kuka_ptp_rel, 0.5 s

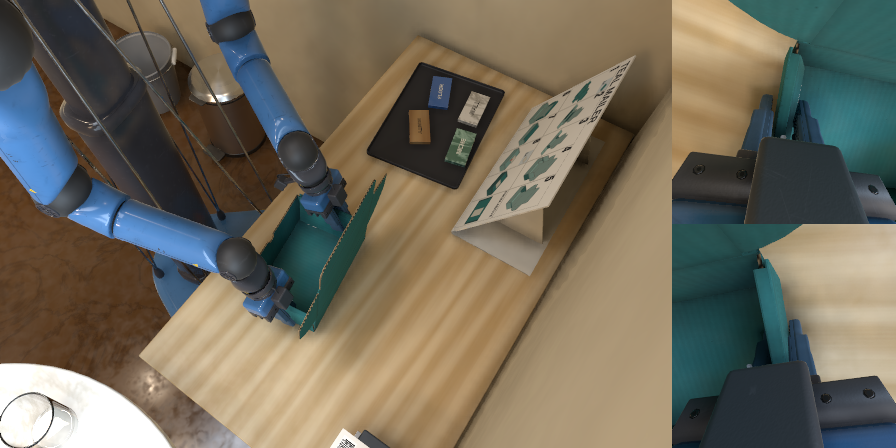R joints -8 -20 98 -4 -57 11, 378 -186 822, 37 -1 -93, -2 -100 0, 13. L joints -37 -12 98 -14 -69 40, 382 48 853, 37 -1 -93, -1 -100 0, 25. Torso joints 819. Base. Camera 667 -453 1912, -24 41 -88, 90 44 -4

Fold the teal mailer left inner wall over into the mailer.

R: PTP_REL {A1 -0.07, A2 0.08, A3 -0.05, A4 -0.04, A5 -0.07, A6 0.08}
R: GRIP(4.0)
L: PTP_REL {A1 -0.20, A2 0.31, A3 -2.79, A4 -0.99, A5 2.90, A6 1.18}
L: GRIP(24.6)
